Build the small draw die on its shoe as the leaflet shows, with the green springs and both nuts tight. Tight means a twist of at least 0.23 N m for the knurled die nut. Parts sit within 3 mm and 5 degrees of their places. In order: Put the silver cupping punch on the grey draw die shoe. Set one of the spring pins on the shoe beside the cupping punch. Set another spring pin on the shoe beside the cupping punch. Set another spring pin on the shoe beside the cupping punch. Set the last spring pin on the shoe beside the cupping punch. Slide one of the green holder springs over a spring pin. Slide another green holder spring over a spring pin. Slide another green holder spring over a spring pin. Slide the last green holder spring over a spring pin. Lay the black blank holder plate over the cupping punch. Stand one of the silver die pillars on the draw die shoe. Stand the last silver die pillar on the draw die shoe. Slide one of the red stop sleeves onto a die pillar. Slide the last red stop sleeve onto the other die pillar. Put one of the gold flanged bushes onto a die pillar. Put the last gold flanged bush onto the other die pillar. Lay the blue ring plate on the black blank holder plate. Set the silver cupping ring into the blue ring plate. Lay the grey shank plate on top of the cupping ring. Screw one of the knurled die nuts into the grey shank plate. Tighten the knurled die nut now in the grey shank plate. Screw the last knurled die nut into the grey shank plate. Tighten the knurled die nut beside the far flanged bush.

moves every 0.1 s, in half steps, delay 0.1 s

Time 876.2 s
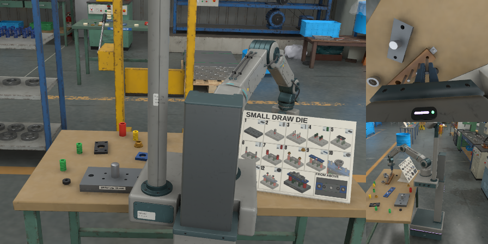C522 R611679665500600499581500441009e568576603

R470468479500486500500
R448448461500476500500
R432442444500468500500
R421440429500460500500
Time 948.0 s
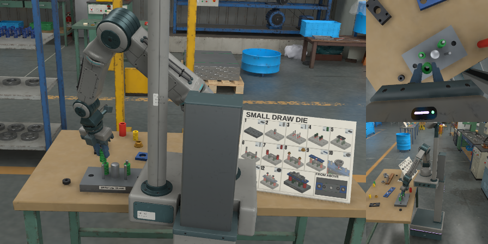C522 R427671587516594530590499456024e452548527

R498514500
R498512500
R498512498
R498516498
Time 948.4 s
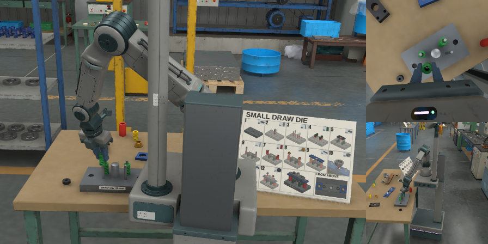C522 R426674586516594530590499456024e451550528

R500524500
R502534502
R504540502
R502538500
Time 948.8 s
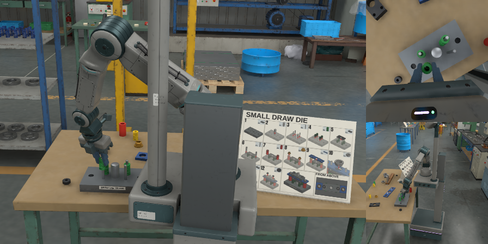C522 R426681586516594530590499456024e447555529

R500532500500500500500
R500526500
R500522498
R500516498
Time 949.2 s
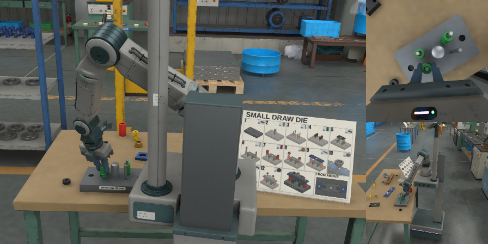C522 R426687586516594530590499456024e444559530

R500512500
hold
hold
R500504500500500500514
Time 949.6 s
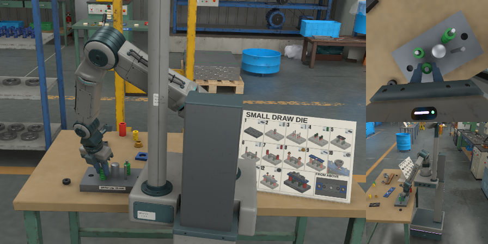C522 R426689586516594530590499456024e443560530

R500504500500500500510
hold
hold
hold
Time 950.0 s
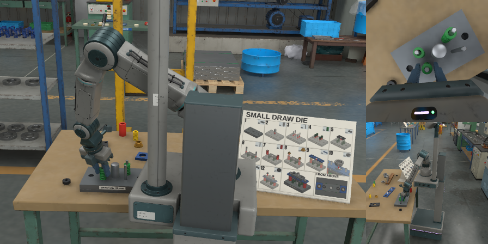C522 R426690586516594530590499456034e443560530

hold
R502476500
R502452502
R502436500
R504434502
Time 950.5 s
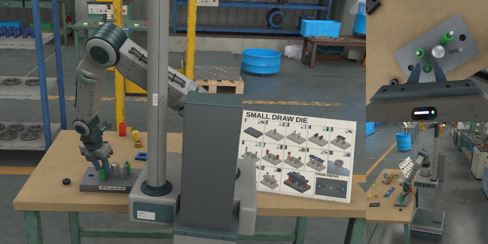C522 R426685586516594530590499456034e446557529

R518448518
R538466541498502500500
R559480569498504500500
R571486588498504502509
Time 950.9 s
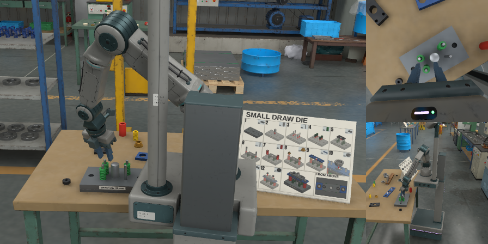C522 R431673592516594529589499455034e454547534

R582490599496504502500
R584492607
R584496607496502502500
R586498602496500502500
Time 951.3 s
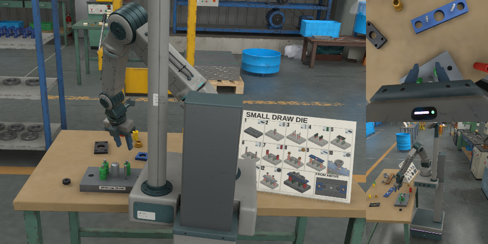C522 R448671614515595527588499453043e461544554

R588500604496500502500
R588502606496498502500
R588506604496496502500
R586506600496494502500
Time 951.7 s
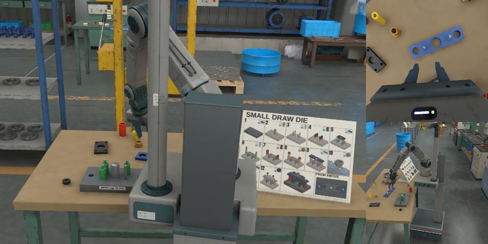C522 R467672636513596524589499454043e474545574

R584508601496494502500
R582510603498492502500
R586508604496490502500
R590504604496488502500
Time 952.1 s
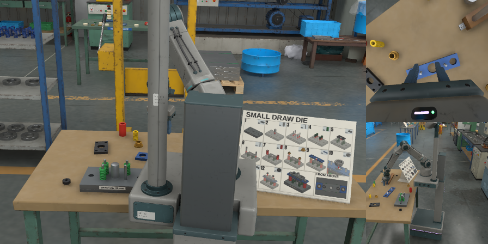C522 R484674657511597522591499459043e490550592

R592502604496486502500
R590504602498484502500
R588504600498484502500
R588502598496482500500
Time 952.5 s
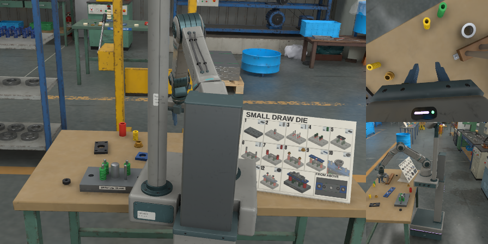C522 R503674679507598520595499469043e508560605

R584506599496482500500
R577512595498482502500
R566518582498484502500
R555520567498486500500
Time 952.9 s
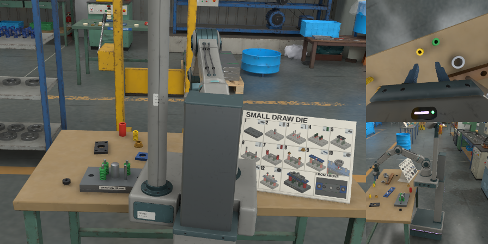C522 R521676700504598518598499481043e523576615

R541528546500490500500
R531536529500492500500
R519532514
R509522507
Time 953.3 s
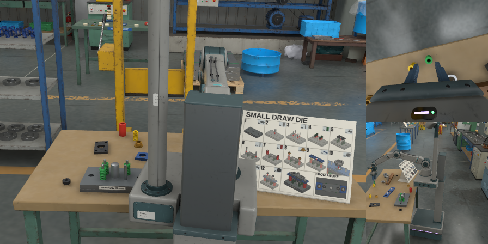C522 R529683708503599516599499489043e528590619

R500510502
hold
hold
hold
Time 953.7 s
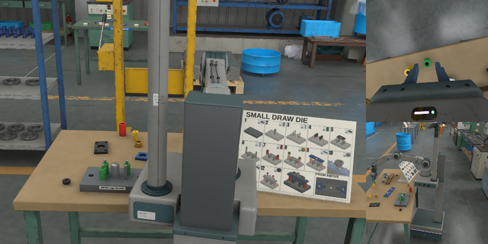C522 R529685709503599517599499489043e528591620

R500510500
R500522500
R498532500
R496534500
R498532500
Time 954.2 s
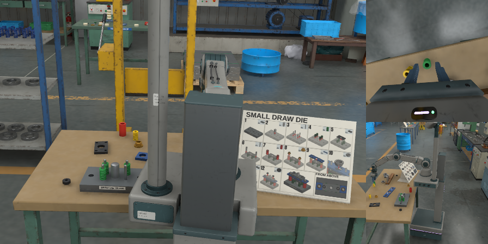C522 R529688709503599517599499489043e527594620

R500530500
R502524502
R502518502
R500512500
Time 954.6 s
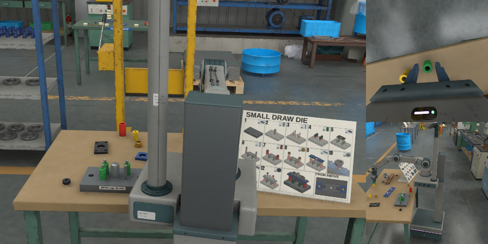C522 R529695709503599517599499489043e527599621

R500508500
hold
hold
R500500500500498500460
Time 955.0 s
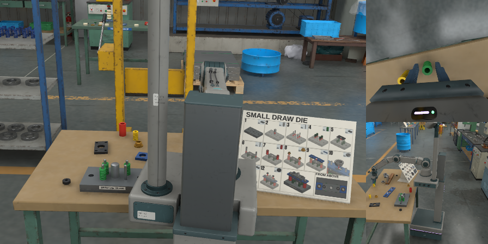C522 R529697709503599517599499489043e527601621

R500500500500498500460
R500500500500500500460
hold
hold
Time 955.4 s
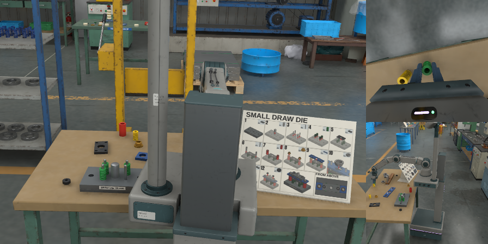C522 R529697709503599517599499489024e527601621

hold
R500492500
R500482500
R502468500
R504458500
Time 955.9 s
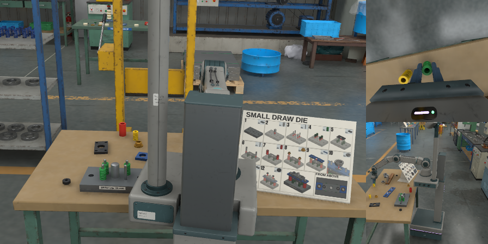C522 R529695709503599517599499489024e527600621

R502464498
R500476498
R500490498
hold
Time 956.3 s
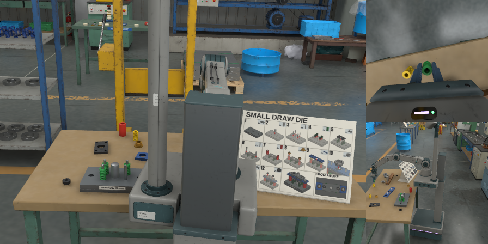C522 R529688709503599517599499489024e528594620

hold
R491488485500498500500
R477476464500496500500
R458466440500492500500
